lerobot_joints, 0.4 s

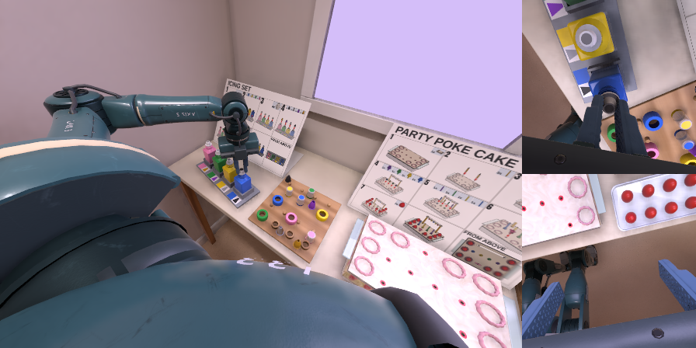R joints 96 87 -70 127 -73 111 -137, 300 -361 293, 0 0 -100, 0 -100 0, 110. L joints 77 78 -84 117 -95 85 -90, 377 353 131, 0 0 -100, 78 -63 0, 15. Torso joints 404. Base. Head 38 46. Camera 93 50 533, 55 43 -72, 62 -79 0
{"right_j1.pos": 96.3, "right_j2.pos": 87.0, "right_j3.pos": -70.0, "right_j4.pos": 127.0, "right_j5.pos": -73.1, "right_j6.pos": 110.6, "right_j7.pos": -136.9, "right_grip.pos": 100, "left_j1.pos": 77.3, "left_j2.pos": 78.0, "left_j3.pos": -83.8, "left_j4.pos": 117.4, "left_j5.pos": -95.4, "left_j6.pos": 85.5, "left_j7.pos": -89.6, "left_grip.pos": 14, "t1.pos": 404.3, "forward.pos": 0.0, "left.pos": 0.0, "turn_left.pos": 0.0, "pan.pos": 38.0, "tilt.pos": 46.1}

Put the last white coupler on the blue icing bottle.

{"right_j1.pos": 96.3, "right_j2.pos": 87.0, "right_j3.pos": -70.0, "right_j4.pos": 127.0, "right_j5.pos": -73.1, "right_j6.pos": 110.6, "right_j7.pos": -136.8, "right_grip.pos": 100, "left_j1.pos": 76.8, "left_j2.pos": 77.9, "left_j3.pos": -84.0, "left_j4.pos": 117.2, "left_j5.pos": -95.8, "left_j6.pos": 84.9, "left_j7.pos": -89.6, "left_grip.pos": 9, "t1.pos": 404.2, "forward.pos": 0.0, "left.pos": -0.2, "turn_left.pos": 0.0, "pan.pos": 37.9, "tilt.pos": 46.1}
